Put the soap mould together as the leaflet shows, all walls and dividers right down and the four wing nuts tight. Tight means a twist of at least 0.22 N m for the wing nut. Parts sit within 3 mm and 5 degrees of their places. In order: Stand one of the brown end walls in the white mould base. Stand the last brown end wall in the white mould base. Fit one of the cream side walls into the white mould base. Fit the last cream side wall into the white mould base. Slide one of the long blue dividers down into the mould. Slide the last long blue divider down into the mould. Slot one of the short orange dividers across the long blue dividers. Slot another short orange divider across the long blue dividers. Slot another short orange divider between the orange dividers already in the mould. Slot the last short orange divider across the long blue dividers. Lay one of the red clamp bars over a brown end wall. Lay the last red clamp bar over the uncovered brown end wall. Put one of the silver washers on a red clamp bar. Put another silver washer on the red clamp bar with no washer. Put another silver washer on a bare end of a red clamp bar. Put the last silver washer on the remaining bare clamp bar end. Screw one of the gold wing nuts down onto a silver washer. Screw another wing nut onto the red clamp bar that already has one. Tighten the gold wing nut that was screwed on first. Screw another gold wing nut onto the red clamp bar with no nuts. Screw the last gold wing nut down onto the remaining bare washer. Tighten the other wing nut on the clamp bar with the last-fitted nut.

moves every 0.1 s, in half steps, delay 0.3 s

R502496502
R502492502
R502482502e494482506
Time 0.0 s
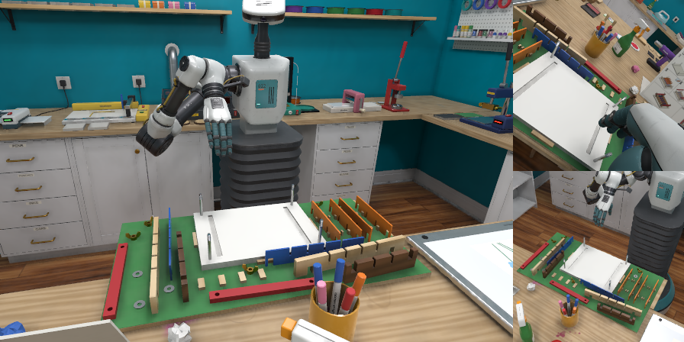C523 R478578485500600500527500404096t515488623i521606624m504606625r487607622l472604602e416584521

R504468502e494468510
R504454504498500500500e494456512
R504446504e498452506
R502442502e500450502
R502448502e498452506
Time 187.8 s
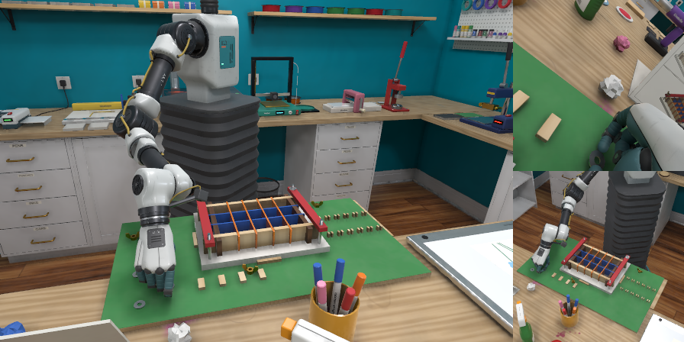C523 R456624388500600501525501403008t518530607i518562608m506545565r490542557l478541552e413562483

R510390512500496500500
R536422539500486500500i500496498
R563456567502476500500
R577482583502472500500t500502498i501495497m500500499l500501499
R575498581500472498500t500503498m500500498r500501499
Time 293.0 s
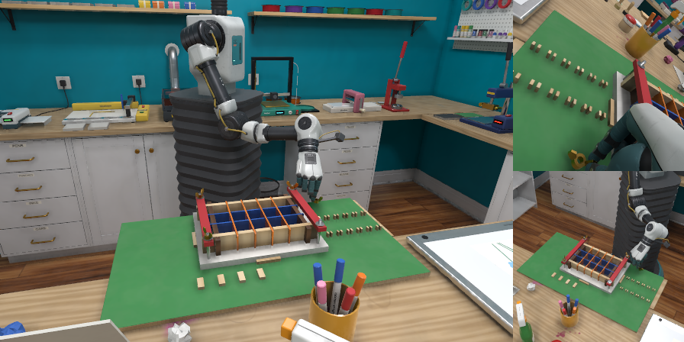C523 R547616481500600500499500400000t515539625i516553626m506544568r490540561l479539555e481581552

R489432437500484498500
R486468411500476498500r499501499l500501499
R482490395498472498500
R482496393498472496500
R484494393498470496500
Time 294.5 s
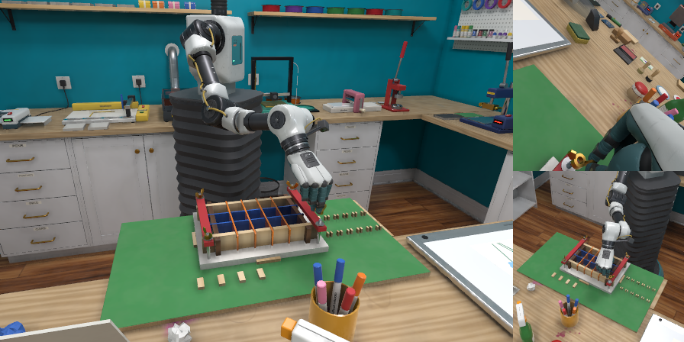C523 R538597424506600499549496413000t515539625i516553626m506544566r490542558l478541553e474559509

hold
hold
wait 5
R500494504498498500500
R502494502496498500500
hold
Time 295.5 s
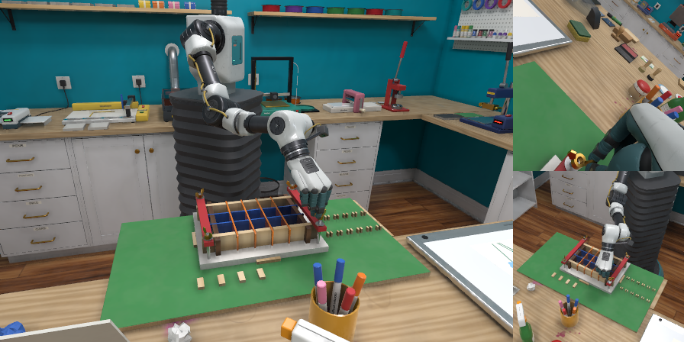C523 R539599424506600499549496413000t515539625i516553626m506544566r490542558l478541553e475559510

hold
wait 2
R500498502500502502500
R500500502
hold
R498498504
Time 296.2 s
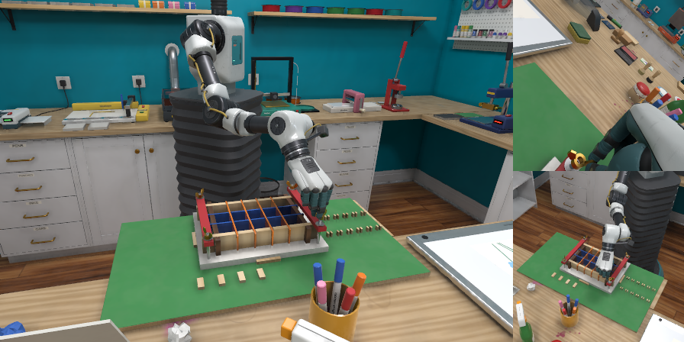C523 R539599424507600497550494413000t515539625i516553626m506544566r490542558l478541553e475559510

R498500504
R498502502
R498502502t502508498i501493498
R498502504
R500502504
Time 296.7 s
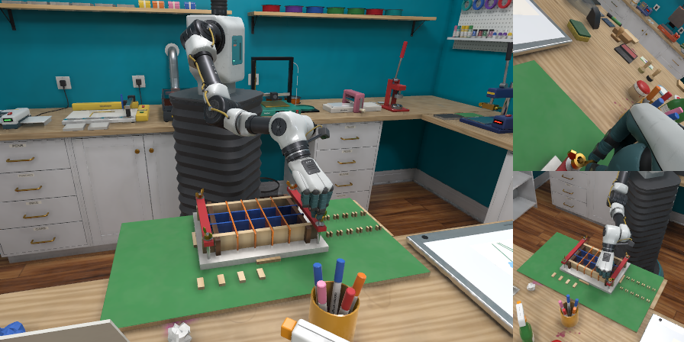C523 R539600423506600497549495413000t515539625i516553626m506544566r490542558l478541553e475559510

R500500504
hold
hold
R498496510500500502500t501504499i500497499
R493496516502500504500t500499500i500501500
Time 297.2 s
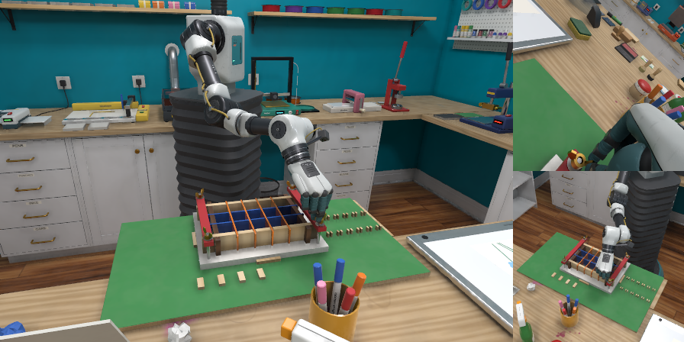C523 R539602423506600497549495413000t515539625i516552626m506544566r490542558l478541553e476559510

R491498522504500506500t500497500i500502500
R489498524504500506500t500495500i500503500
R491498522504500506500t500490500i499510499m500500502r500500502l500500501
R489496522504500506500t500479499i499524497m500500505l500500503
R483496525t500482499i499529494m500500506l501498505
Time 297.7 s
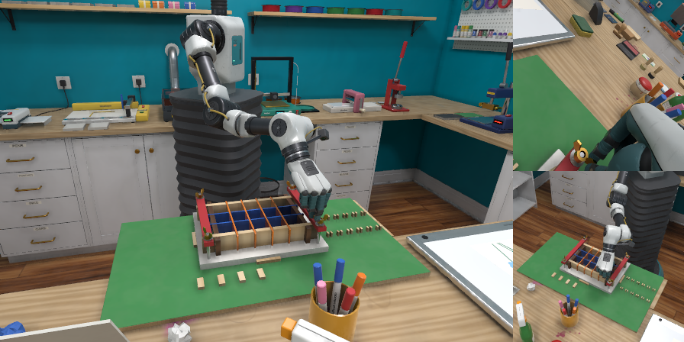C523 R538602426502600499549498413000t515536625i516555626m506544566r490542558l478541553e474561511

R477496529t500488499i500527494m500500502r500500502
R485498533i500506500m500500504r500500502l500499502
R500496538i500494503l500500502
R519496533i500490504r500500502
R531498525i501488502r500500502
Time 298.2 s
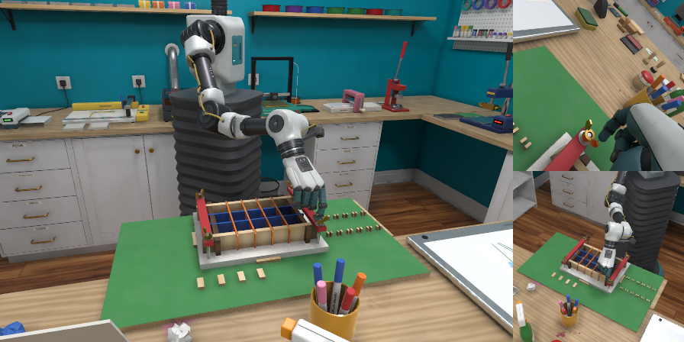C523 R534602433500600500549500413033t515517624i515587622m507544571r490541561l478539558e468565513

R540498512i502489501r500500502
R540500498t500501500i503489500r500500502
R533500483i503492500
R527500477r500499501
R501498466i501502501r500499501
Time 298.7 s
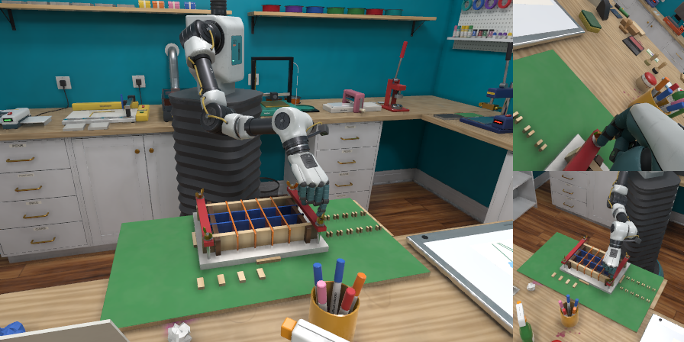C523 R539602436499600500548500412029t515516624i513578625m507544574r490541564l478540559e472566516

R483498465i500505501
R467498477i499507501
R458498492i498509501
R456496510i498509500
R465496525i498505500
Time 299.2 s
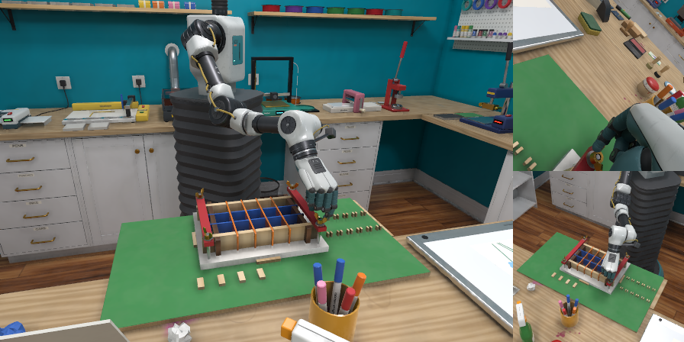C523 R542602429500600501549501413023t515518624i517568625m507544574r490540566l478540559e479560513

R480496537i499500499
R496498542
R514498539i500495499
R529496529i500493500
R537496514i501492500
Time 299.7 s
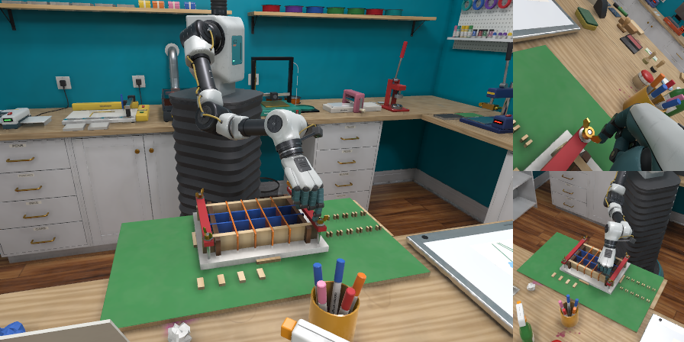C523 R534602433500600500549500413031t515517624i514583626m507544574r490540566l478540559e468565513

R540496500i502491500
R535496487
R531498477i502495500
R515498471i502500500
R501498470i501506501
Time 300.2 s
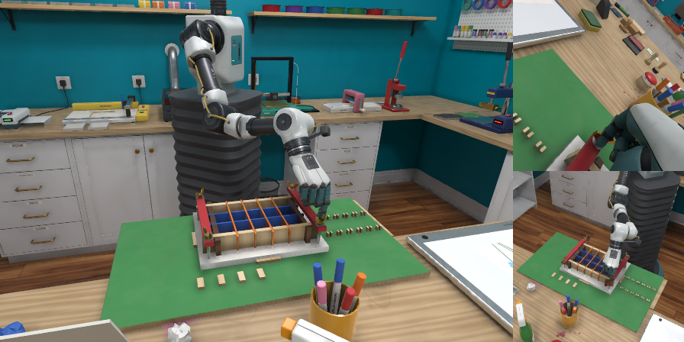C523 R540602434499600500548501412026t515517624i514572625m507544574r490540566l478540559e476564515

R485498475i501512502
R471500487i500513502
R462500504
R465494521i499502500
R479494535
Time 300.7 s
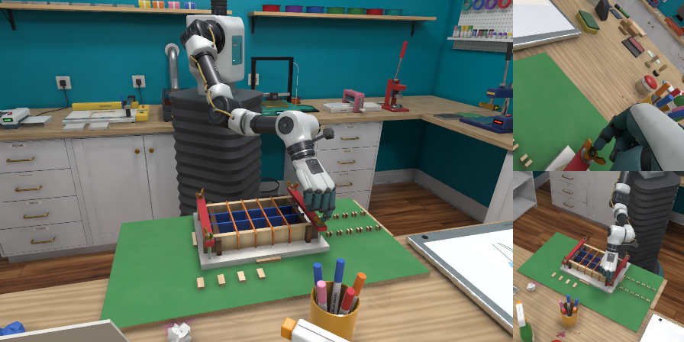C523 R540603428499600501549501413026t515518624i516573625m507544574r490540566l478540559e478560512

R492494542i499499500
R510496538i500496500
R525498531
R535496517i501494500
R540496504
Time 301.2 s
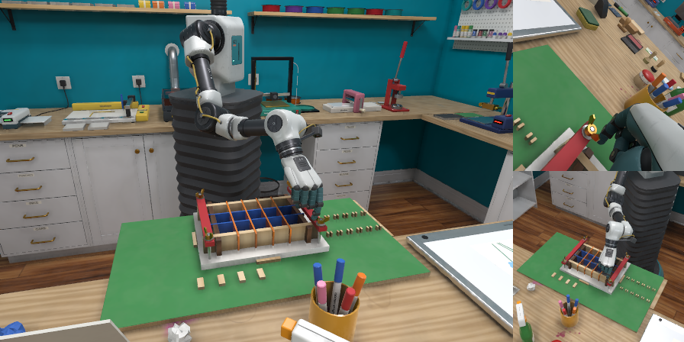C523 R534603434500600500549500413030t515517624i514580625m507544574r490540566l478540559e468566514

R537498487i501497500
R527498473
R507498464i500503500
R491498464i500505501
R475498471i500507501
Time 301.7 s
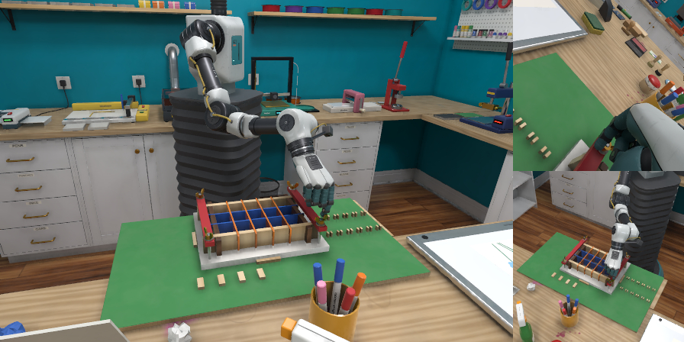C523 R542603435499600500549501413025t515517624i515571625m507544574r490540566l478540559e476565516

R463496482i499507501
R458496500i499507500
R461494516
R473496533
R486496539i499497500
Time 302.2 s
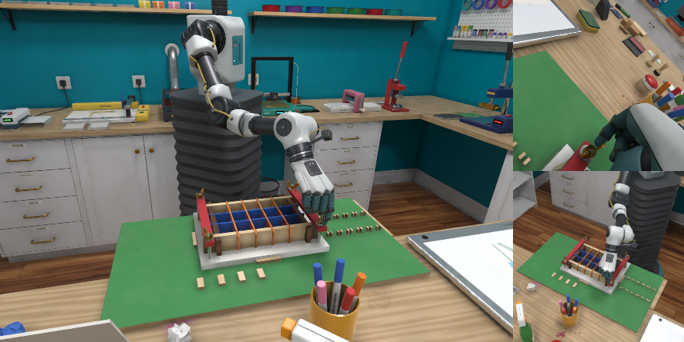C523 R538603428500600501549501413028t515518624i516578626m507544574r490540566l478540559e477560512

R504496540i499495500
R521496535i500493500
R533496523i501492499
R540496510i502492499
R538498492i502494500
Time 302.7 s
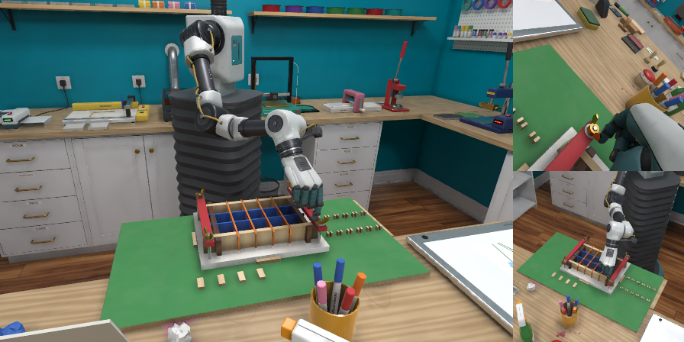C523 R535603435499600500549500413031t515517624i514582626m507544574r490540566l478540559e468566514

R531498477
R513498467i501502501
R497498464
R479498469i500507501
R467496479i499508501
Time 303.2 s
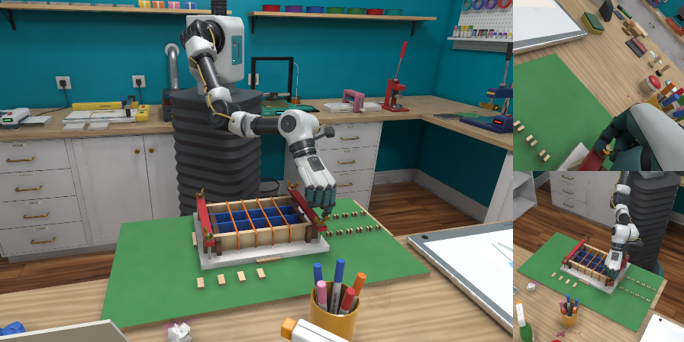C523 R543603434499600501549501413024t515517624i515569625m507544574r490540566l478540559e477563515

R458496494i499508500
R457494512i498505500
R469494529
R485496535
R495496526i499496500
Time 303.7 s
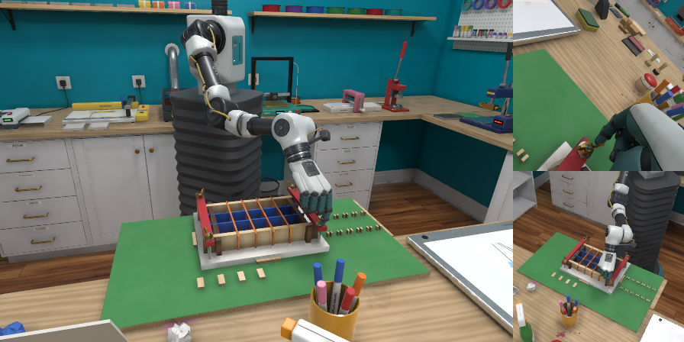C523 R537603428500600500549501413029t515518624i516579626m507544574r490540566l478540559e476561512

R499496514i500494499
Ri501493499
Ri501493499
R500496506i501494500
R505496516i501494500
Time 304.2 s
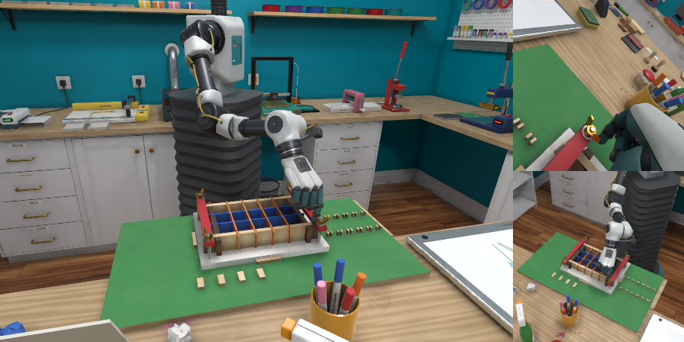C523 R534603433500600500549500413030t515517624i514581625m507544574r490540566l478540559e468565513

R513496529i501494500
R525496523
R532496511i502495500
R524496505
R514496505
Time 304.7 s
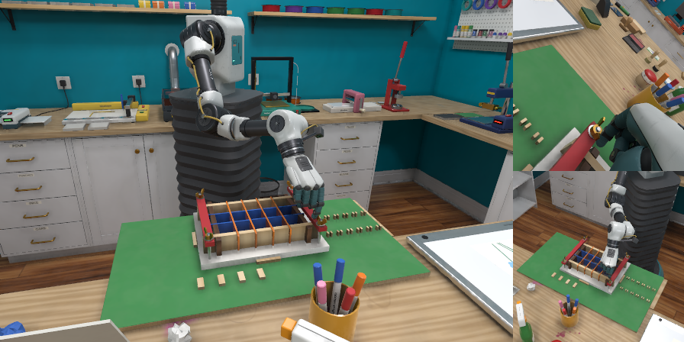C523 R536603436499600500549501413028t515517624i514576625m507544574r490540566l478540559e469567515

Ri501502500
hold
Ri500504501
R510496498i500505501
R520496493i500506501
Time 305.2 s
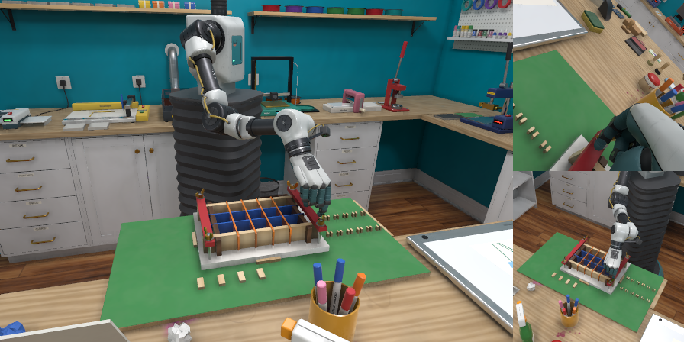C523 R540603437499600500549501413025t515517624i516571625m507544574r490540566l478540559e473566516

R521496485i500507500
R511498478
R505498482i499509501
Ri499512501
Ri499514501
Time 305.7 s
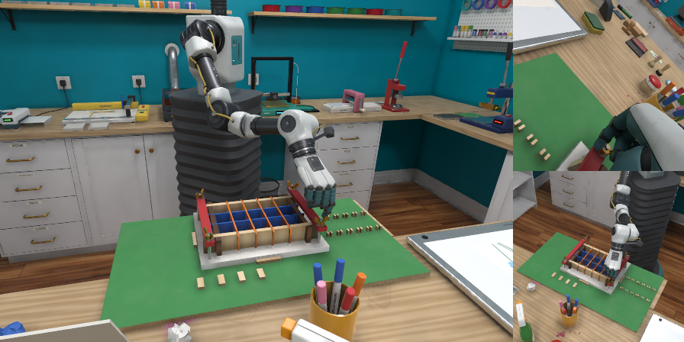C523 R542603434499600501549501413025t515518624i516571625m507544574r490540566l478540559e477564516

Ri499515501
Ri498516501
R498498506i498517501
R493496516i498518500
R489488520i498516500
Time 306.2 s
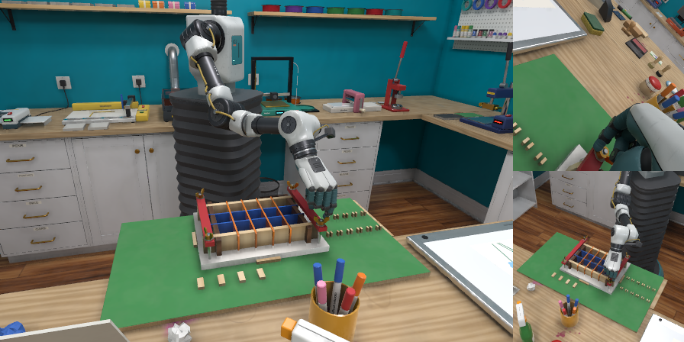C523 R542603433500600501549501413024t515518624i516570625m507544574r490540566l478540559e478562515

R487474518i499511499
R485458525500496500500
R482452541500488500500i500499500
R477464571500478500500i501490500
R472482597500468500500i501489500
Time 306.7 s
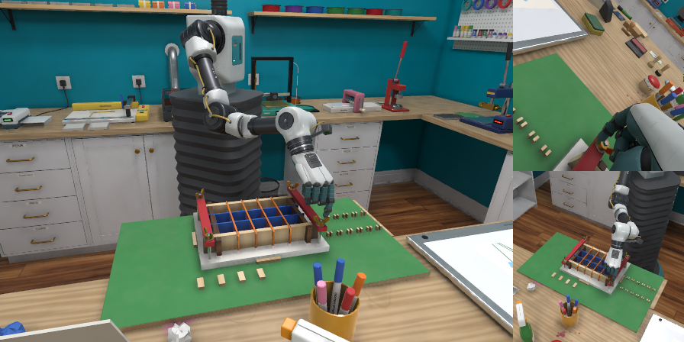C523 R540600437499600500549501413033t515518624i514587625m507544574r490540566l478540559e474565516

R467494613500462500500i501492500
R465496615502462500500i500496500
R467498613502462500500
R467500613502462500500
R474506593502470500500
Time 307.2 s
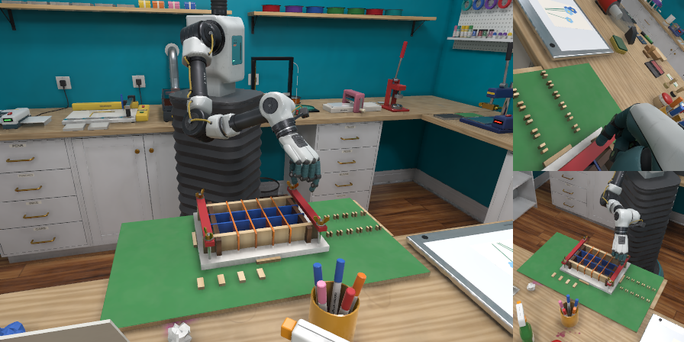C523 R534595458500600499569500428028t515517624i515577625m507544574r490540566l478540559e456572518

R481514567502478500500
R492512538502486500500
hold
R502498504
hold
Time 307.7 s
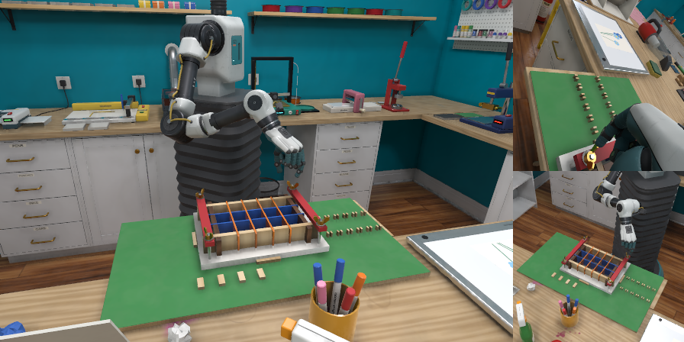C523 R526597481500600499586500448027t515518624i515576625m507544574r490540566l478540559e437575523

hold
hold
hold
R502500500
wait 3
R502508502
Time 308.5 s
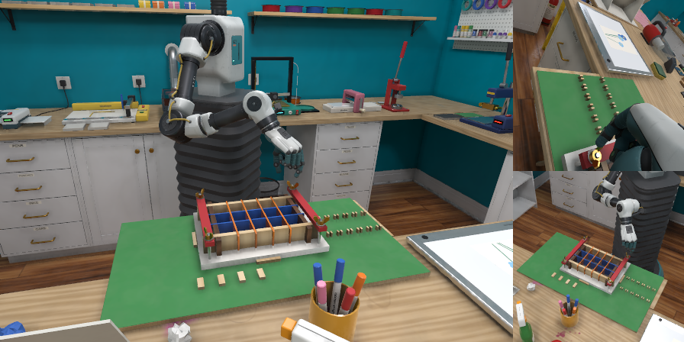C523 R526598482500600500586500449027t515518624i515576625m507544574r490540566l478540559e436575524

R502518504500502500500
R502524504
R502520500
R508510488
R511502476
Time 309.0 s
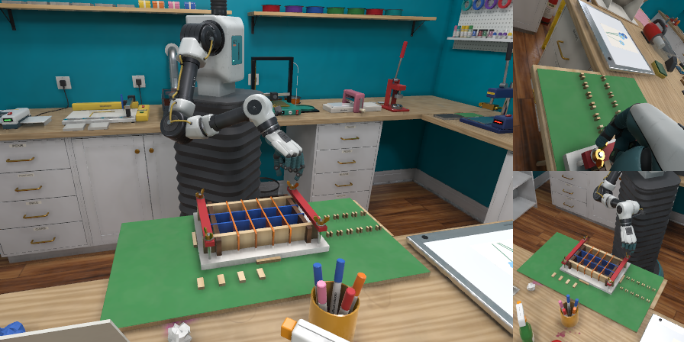C523 R527601482500600500586500449027t515518624i515576625m507544574r490540566l478540559e436576525

R501498472
R489498472
R475498477
R467496487i499502500
R466496505i499501500
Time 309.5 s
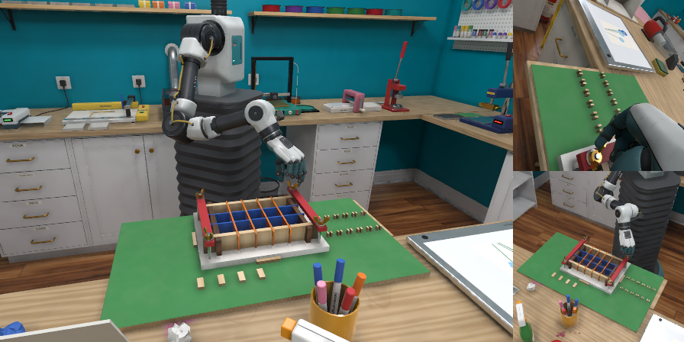C523 R528603477500600501586501449027t515518624i516574625m507544574r490540566l478540559e438576524

R471498517i499498500
R481498517
Ri500492500
Ri500490500
Ri501488499
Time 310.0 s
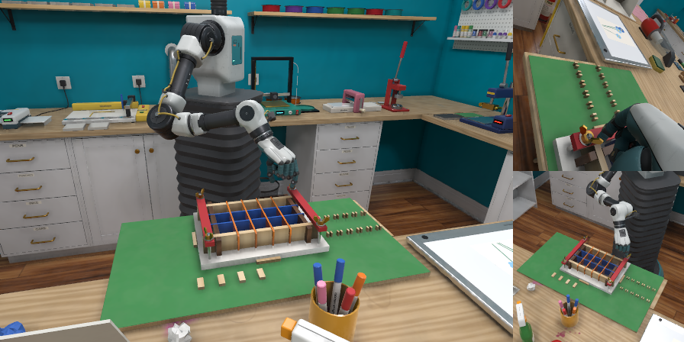C523 R521603476500600500586500449031t515518624i514583626m507544574r490540566l478540559e427569519

R496498506i501487499
R493498514i501486499
R491498522i501486499
R495498528i502485499
R501498530i503484499
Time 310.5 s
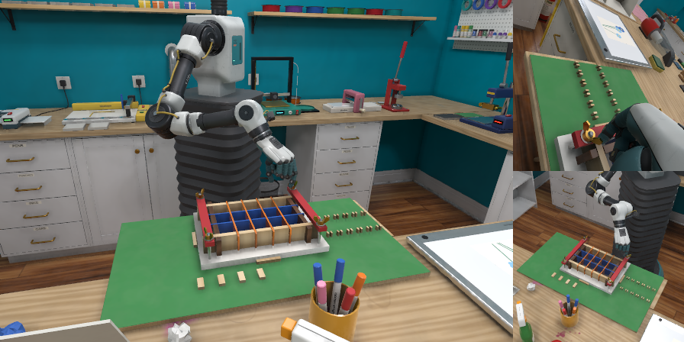C523 R520603477500600500586500449030t515517624i514582625m507544574r490540566l478540559e426569519

Ri503483498
Ri504481498
Ri504480497
Ri505479497
Ri505478497
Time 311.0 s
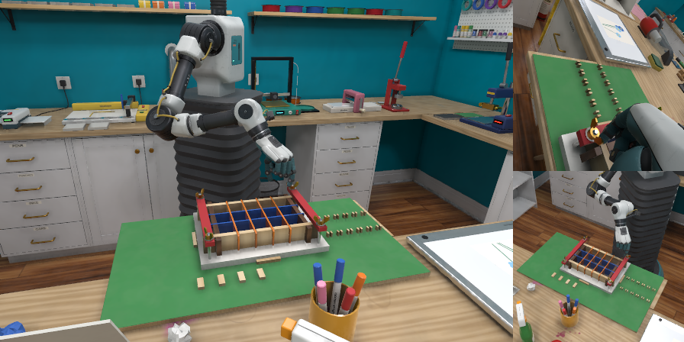C523 R520603479500600499585500447031t515517624i513583626m507544574r490540566l478540559e426571522

R500498508i505476497
R500496496i505476496
R500486492i505476496
R502472492
R502448506
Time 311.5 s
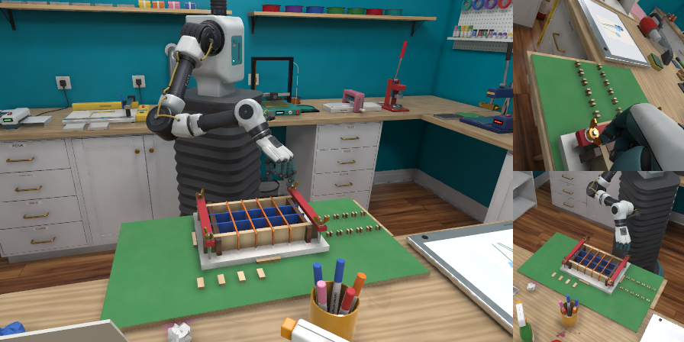C523 R520603478500600500585500448028t515517624i514578625m507544574r490540566l478540559e426570520

R501428528
R502420552i499508502
R503420568i497516504
R505432566i497517503
R506448554
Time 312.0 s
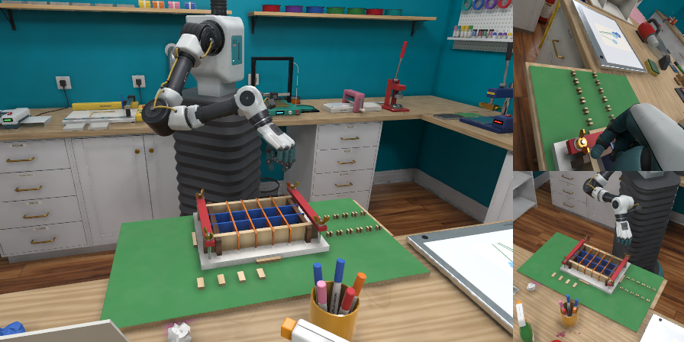C523 R520592480500600500586500448018t515517624i518557622m507544574r490540566l478540559e425565515

R505468532
hold
Ri500501500
R502498502
hold
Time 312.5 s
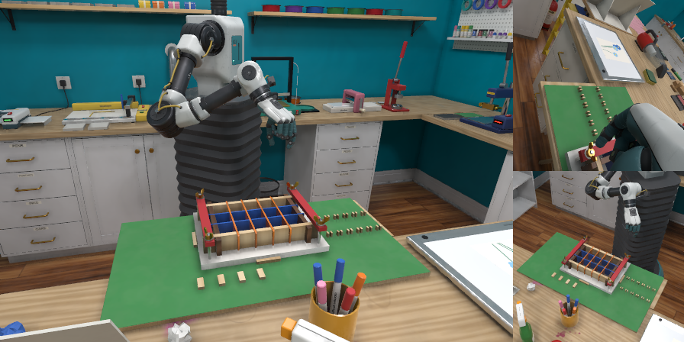C523 R521578493500600500586500449027t515517624i515576625m507544574r490540566l478540559e429567515

hold
hold
hold
hold
hold
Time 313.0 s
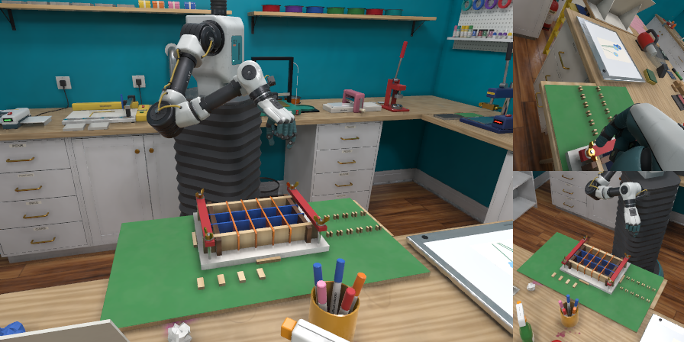C523 R521578492500600500586500449028t515517624i515576625m507544574r490540566l478540559e429567515

hold
hold
hold
hold
hold
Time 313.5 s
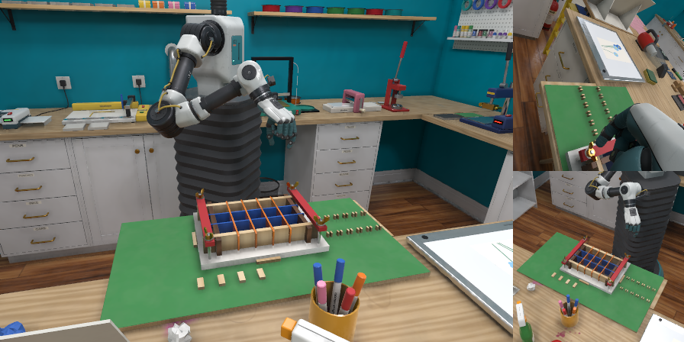C523 R521578492500600500586500449028t515517624i515576625m507544574r490540566l478540559e429567515

done
